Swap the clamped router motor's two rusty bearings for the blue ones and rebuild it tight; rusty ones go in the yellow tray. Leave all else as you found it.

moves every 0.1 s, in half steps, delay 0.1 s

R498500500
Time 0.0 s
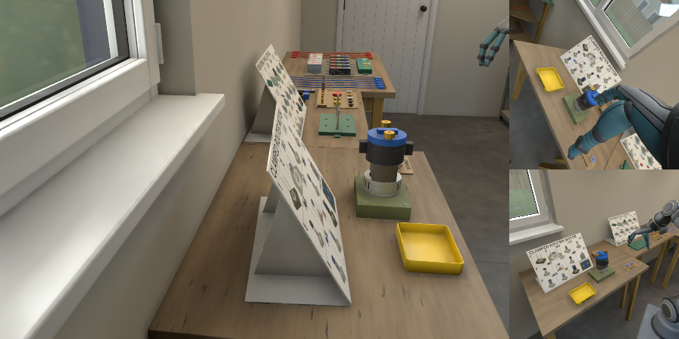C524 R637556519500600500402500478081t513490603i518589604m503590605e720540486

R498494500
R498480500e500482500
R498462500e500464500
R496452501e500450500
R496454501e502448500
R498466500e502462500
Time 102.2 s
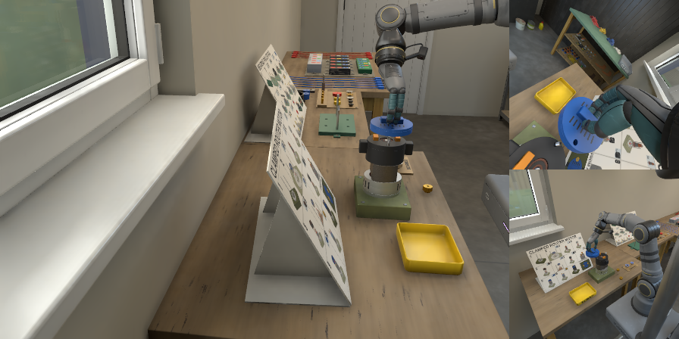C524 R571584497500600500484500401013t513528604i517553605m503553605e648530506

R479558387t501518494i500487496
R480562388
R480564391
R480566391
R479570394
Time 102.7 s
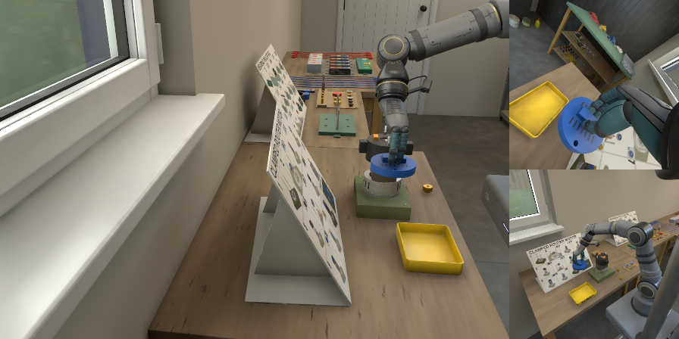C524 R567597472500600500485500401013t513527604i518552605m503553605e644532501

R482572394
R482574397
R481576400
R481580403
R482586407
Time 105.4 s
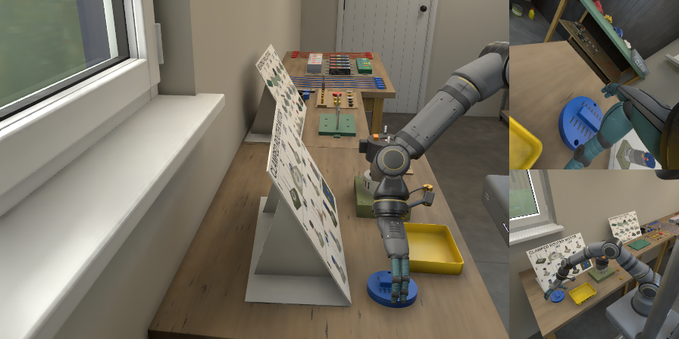C524 R559639430500600500486500401081t513470590i518610590m503610592e621552486

R504442522500516500500t500511508i500488509
R509420546500522500500i500493504
R512410571500528500500t500500501i500498501m500499500
R516410590500528500500t500501500i500494503m500497501
R519416600500526500500t500496497i500499501m500500501
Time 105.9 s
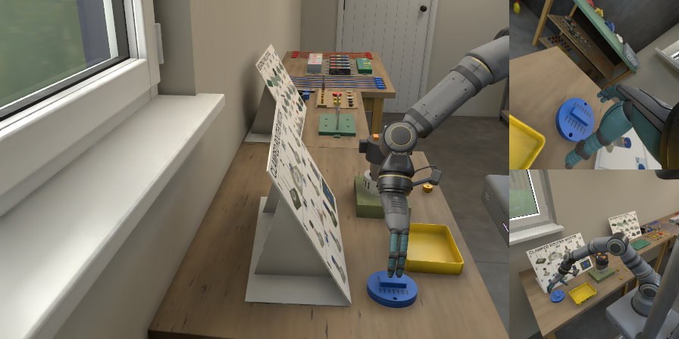C524 R560627436500600500473500404081t513481599i518598599m503597601e628543488

R519424607502524499500t500501500
R520430612500522497500t500506502i500497501m500498500
R521434613500520497500t500500501i500501500m500500499
R522438618500520500500t500501501i500498501m500499500
R522442618500520500500t500498499i500502499m500502500
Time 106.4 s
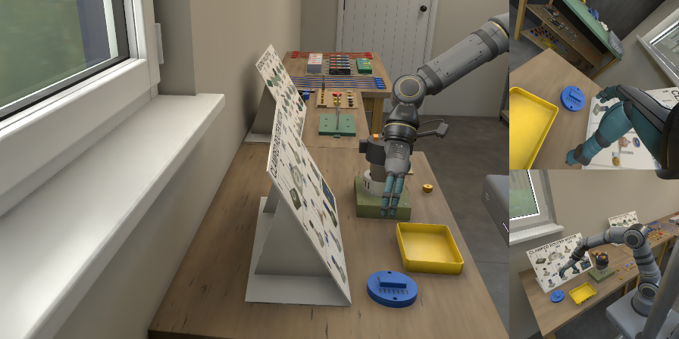C524 R564612457500600500458500409081t513484599i518595601m504596601e644532497

R521446621500520500500
R521450621500520497500
R521454623502522499500
R521458623502522499500
R522464625500524500500
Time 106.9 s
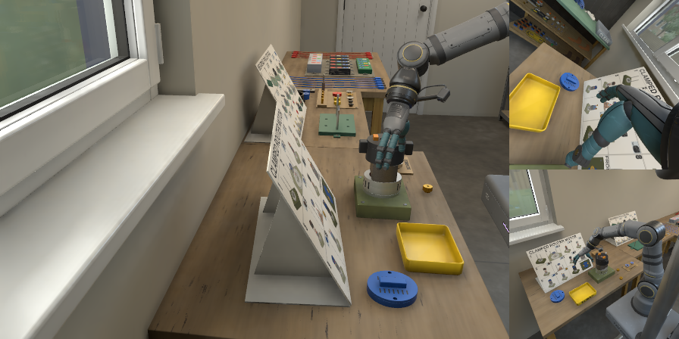C524 R568600482500600500444499417081t513482599i518597600m503597601e656528503

R523472627500526500500
R522486622502528499500
R520502612502530499500
R514522587500530497500
R508542556500526500500
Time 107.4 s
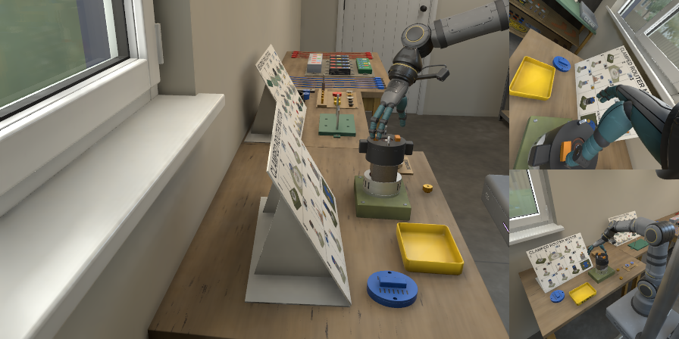C524 R574594511500600500428500431081t513482599i518597600m503597601e662527505

R504552529500520500500
R501554512
R500542503
hold
hold
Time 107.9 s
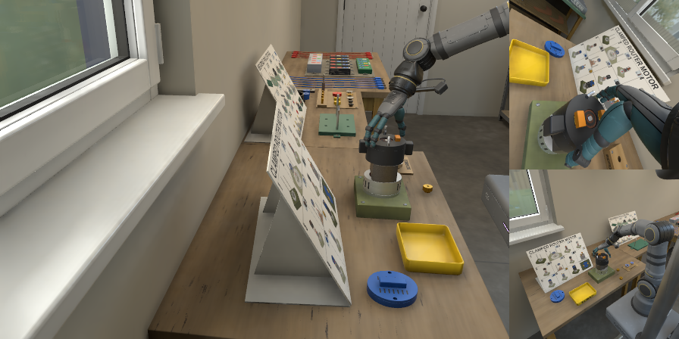C524 R575604519500600500419500441081t513482599i518597600m503597601e660528506

hold
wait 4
Rt496500501i500490504m500488503
Rt497509504i500486504m500486502
Rt499510504i500486504m500487502
Rt501513504i500494503m500500502
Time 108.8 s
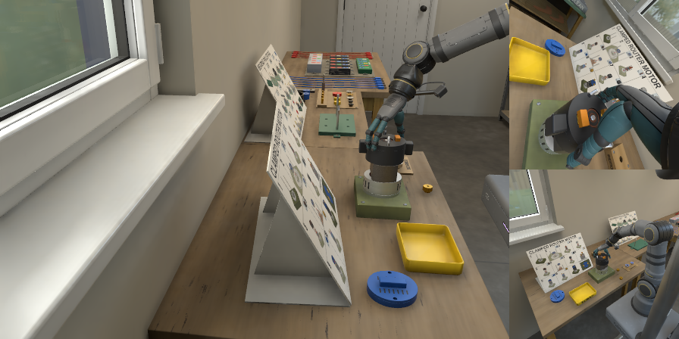C524 R575605519500600500419500441081t511482599i518591602m504591603e660528506

Rt501511503i500489502m500491502
Rt500512503i500486502m500488501
Rt501517503
Rt502520503
Ri500488502
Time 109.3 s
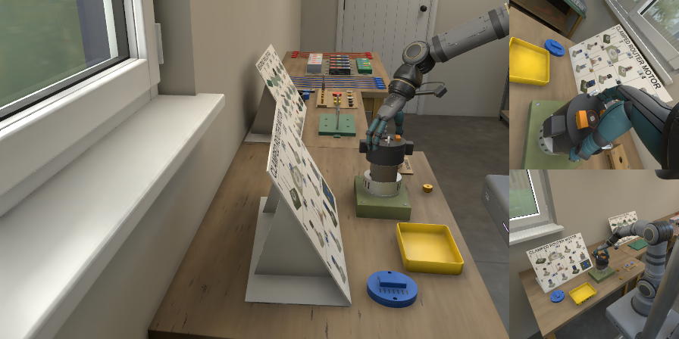C524 R575605518500600500419500441081t510488602i518585604m504585605e660528506

Rt501519503
Rt501517503i500486502
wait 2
R500496500
R498490501
R498480501
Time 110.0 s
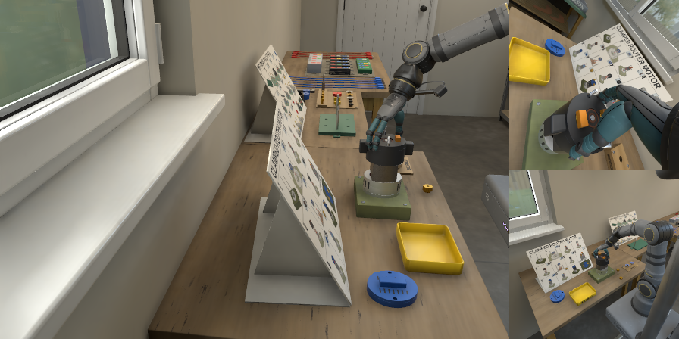C524 R575605519500600500419500441081t511489603i518586604m504586605e660528506

R500466503
R501452502
R501440502
R500434500
R500432500
